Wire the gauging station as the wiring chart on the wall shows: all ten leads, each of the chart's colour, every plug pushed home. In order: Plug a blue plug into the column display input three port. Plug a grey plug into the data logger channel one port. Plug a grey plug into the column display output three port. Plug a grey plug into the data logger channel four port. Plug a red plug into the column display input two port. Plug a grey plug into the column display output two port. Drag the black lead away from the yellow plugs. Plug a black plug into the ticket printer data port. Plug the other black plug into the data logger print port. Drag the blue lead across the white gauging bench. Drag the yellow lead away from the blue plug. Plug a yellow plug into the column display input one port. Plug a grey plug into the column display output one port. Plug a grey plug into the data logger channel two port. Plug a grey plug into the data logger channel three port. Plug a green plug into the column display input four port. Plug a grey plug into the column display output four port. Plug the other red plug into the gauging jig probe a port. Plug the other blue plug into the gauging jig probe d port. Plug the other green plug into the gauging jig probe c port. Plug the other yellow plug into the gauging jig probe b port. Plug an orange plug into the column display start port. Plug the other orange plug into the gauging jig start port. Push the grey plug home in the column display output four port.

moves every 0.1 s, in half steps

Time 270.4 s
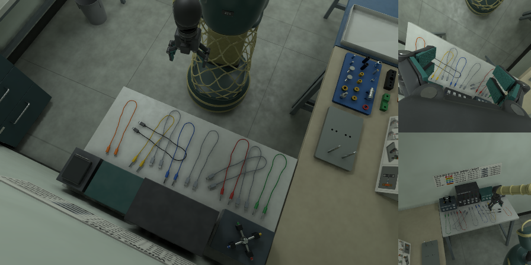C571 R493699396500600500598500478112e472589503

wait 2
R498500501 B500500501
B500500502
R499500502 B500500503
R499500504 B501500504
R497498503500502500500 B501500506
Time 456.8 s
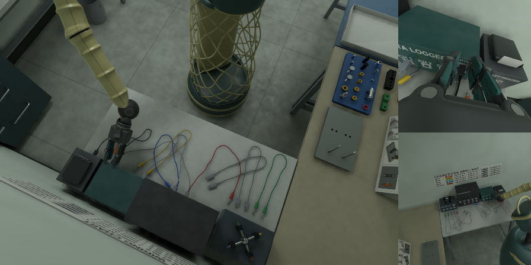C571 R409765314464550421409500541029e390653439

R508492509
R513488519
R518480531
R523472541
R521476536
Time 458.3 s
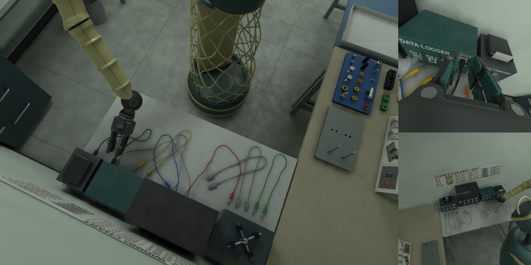C571 R413760322464550421409500541029e392641437

R510484522e517460486
R524464543e542408465
R544458547502496501500e552402461
R562470542506494500500
R575482534511492497500
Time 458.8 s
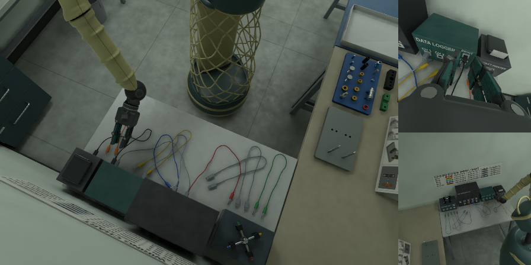C571 R420753331467552421408500539029e401622431

R582490525511490497500
R583498521511488497500e515488484
R578500520511488497500
R570502517512488495500
R564502517510490495500e514490488
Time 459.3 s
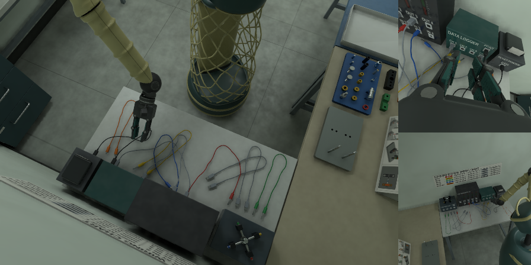C571 R442752337476560424404499529029e407616427

R556500515509490497500
R551502511509490497500
R547504510507492496500
R546502512507492498500
R548496513507492498500e520486483
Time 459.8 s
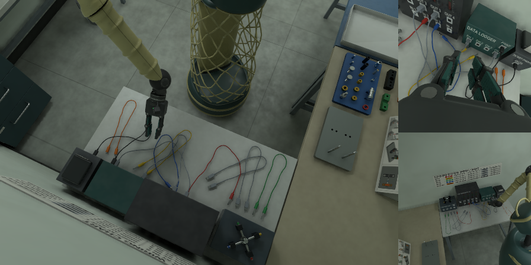C571 R455752341483567427402499522029e411614423

R546494512505494497500
R541496510504494499500
R534498511504494499500
R529500509505494497500
R523502507e513494491
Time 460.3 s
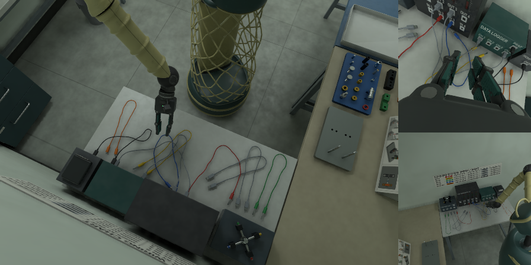C571 R466751344488570430401500516029e415611420

R513502504502498499500
hold
hold
hold
hold
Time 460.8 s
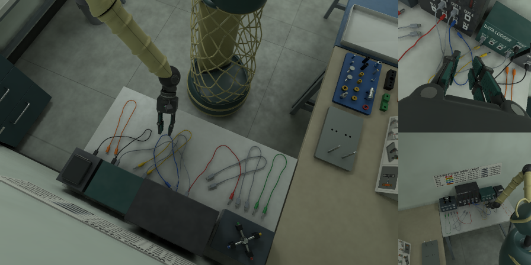C571 R467752344489571430401500515029e417610419

hold
R498504487500496500489
R496506474502492501500
R493512462502490501500
R490514451502488501500
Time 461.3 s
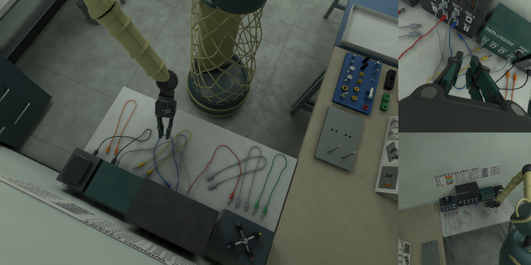C571 R466753339492571430401500511018e417612417

R487518442504484499500
R484520435504482499500
R483520432504482499500
R484520435504482499500e514516475
R486518437504482499500
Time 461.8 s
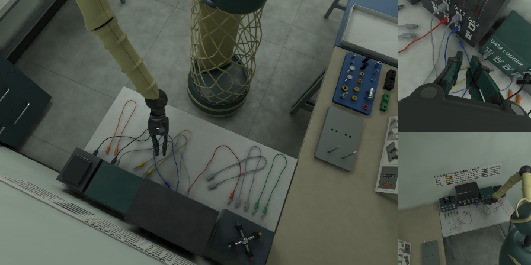C571 R462759321503574433400500495018e420616412

R487518442504484501500
R487518448504486501500
R489518453502486499500
R491522462502490499500
R492526470500492500500
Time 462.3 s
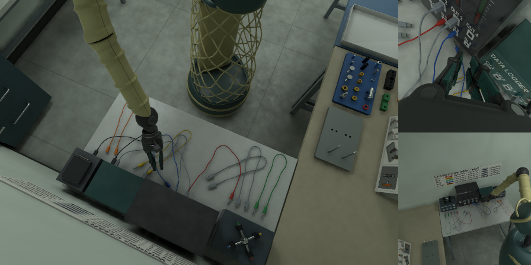C571 R458765307511577437402500483018e422623407

R496528478
R496530484
R499528489500500500500
R499526491
R498522493
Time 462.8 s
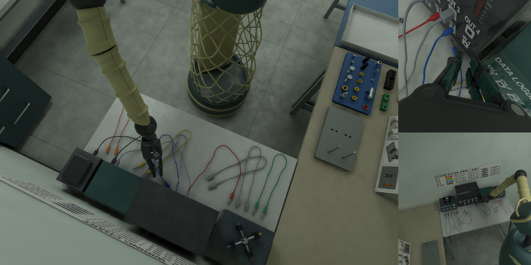C571 R457773302512577437402500480018e422631404

R499520496
R499516498
R501514498
R502508499
hold
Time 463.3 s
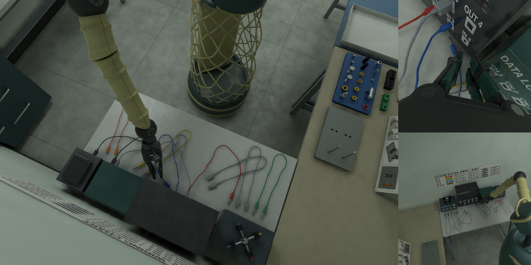C571 R457778301513577437402500480018e421636402

hold
hold
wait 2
R502496501
hold
hold
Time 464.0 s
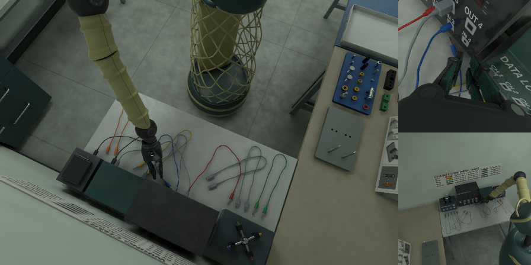C571 R457777301513577437402500480018e421636403

hold
R502508501
R502516501
R501522502
R499526502
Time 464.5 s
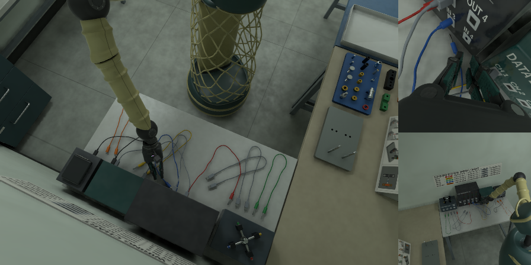C571 R457781301512577437402500480018e421639402

R499524502
R501520502
R502512501
R501510502
R502504501
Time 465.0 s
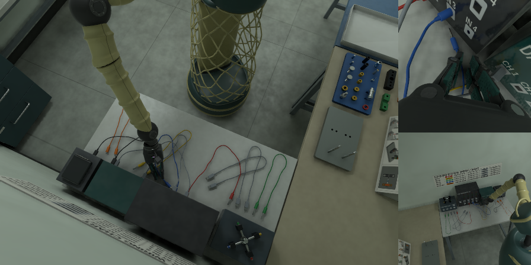C571 R457786301513577437402500480018e421644401

hold
hold
R501498502500500500482
hold
hold
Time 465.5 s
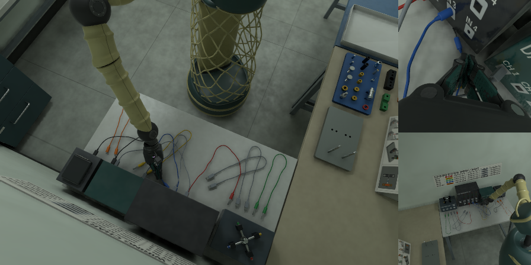C571 R457786301513577437402500480002e420644401

hold
hold
hold
R505486504500502500500
R510472507500504500500e514468496
R515460511500506500500
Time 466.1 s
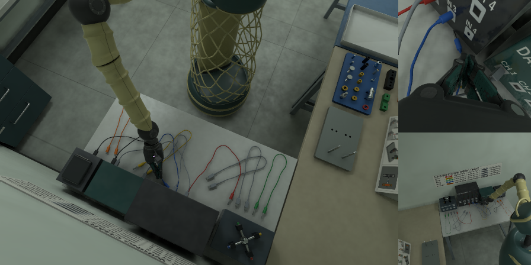C571 R458784302512576437402500482002e421641401

R516452515500508500500
R519444514500508500500
R515444511501508502500
R514444509501510502500
R513446506500510500500
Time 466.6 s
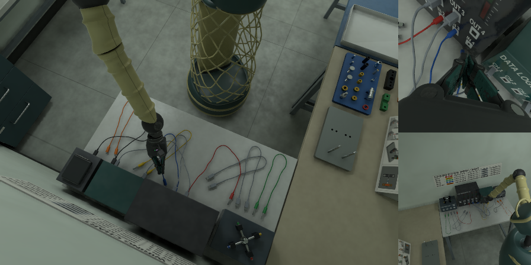C571 R462770305507577436401500489003e426626402

R511446505500510500500
R510446507500510500500e537440497
R517448512500512500500
R523454515498514501500
R527460521495514503500
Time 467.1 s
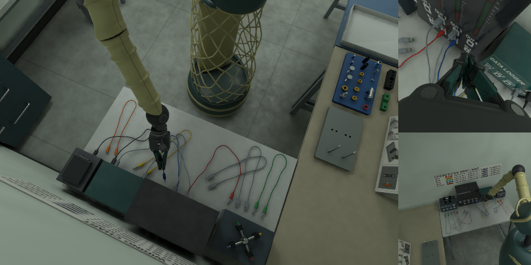C571 R465756308500576435400500500003e433611403

R530466524496514501500
R528472523496514501500
R527478521496514501500
R526480518496512501500
R526480518496510501500
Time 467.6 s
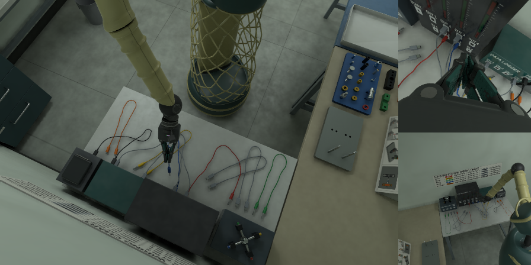C571 R472749314491573432401500512003e438605403

R523482515496510501500
R517486513498508501500
R515488513498508501500
R515488513
R510492507498504499500
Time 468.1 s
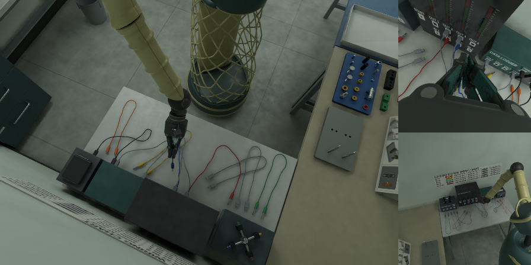C571 R477746317486571431402500520003e441602403

hold
hold
hold
hold
R501498502
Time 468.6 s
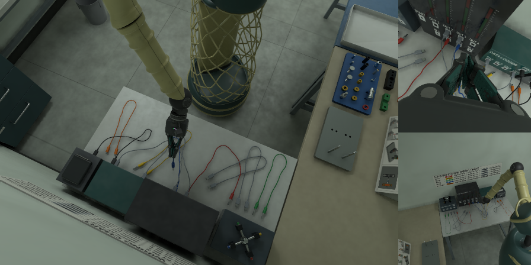C571 R477745317486571431402500520003e441602403

hold
hold
hold
hold
hold
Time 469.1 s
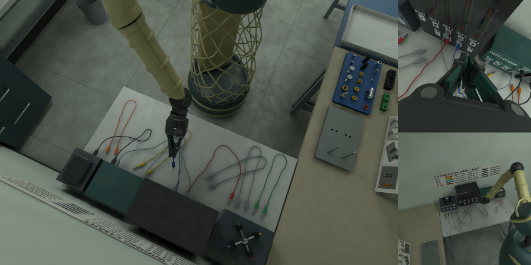C571 R477745317486571431402500520003e440602403

hold
hold
R503486497e513486500
R502470492498502501500
R505456491498504501500
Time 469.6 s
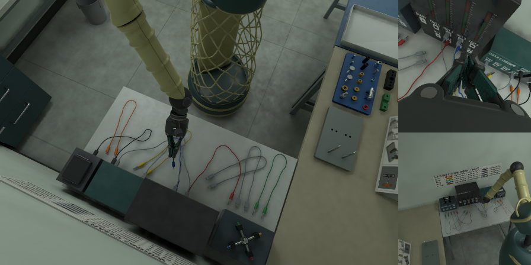C571 R477742316485570430402500521003e442600403

R505450491498506501500
R504446489498506501500
R502446486498506501500e527458515
R505446485498506501500
R506444487495504503500
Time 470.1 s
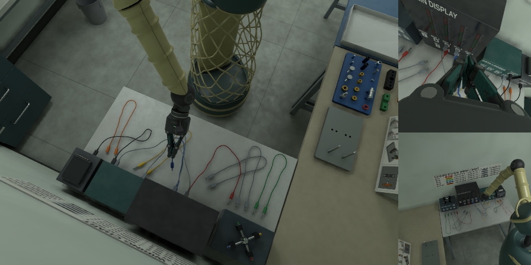C571 R478729313481568430403500526003e448590407

R504446489495504503500
R502448488496506501500e527464515
R504454489
R505456489498504501500
R505462491498504501500
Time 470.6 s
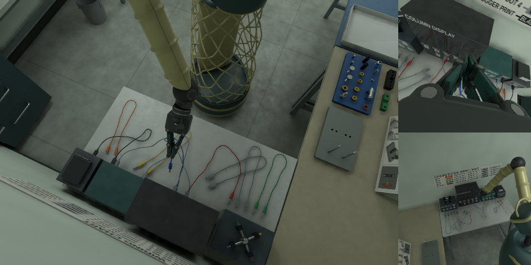C571 R479716310478566428404500529003e453581412

R502466492498504501500
R502470492
R504472493
R504476495498502501500
R501478496
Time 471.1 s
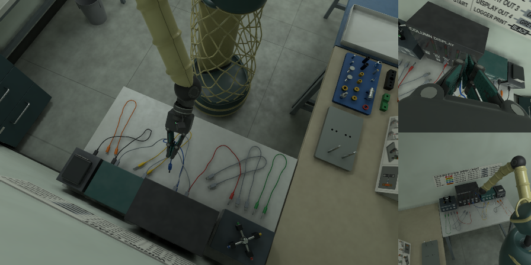C571 R480708308476565428405500531003e457576414

R501486498
hold
hold
hold
hold
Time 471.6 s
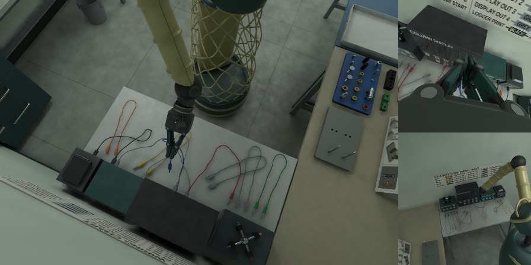C571 R479706307475564427405500532003e457575415

hold
hold
hold
hold
hold
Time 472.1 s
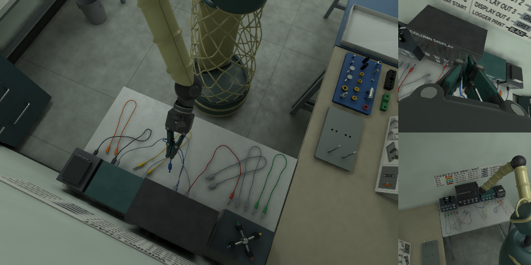C571 R479706307475564427405500532003e457575415

hold
R510506507502502499500
R521516515e518500489
R532524520502502499500
R538530526504502499500
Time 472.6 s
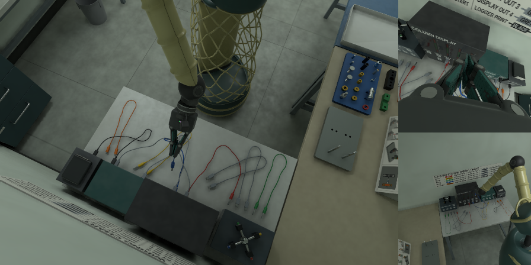C571 R483709310475565428406500533003e460575413

R541536531504504499500
R544538532504504499500
R547542531505502497500
R547542531505502497500e527516475
R544540532505502497500
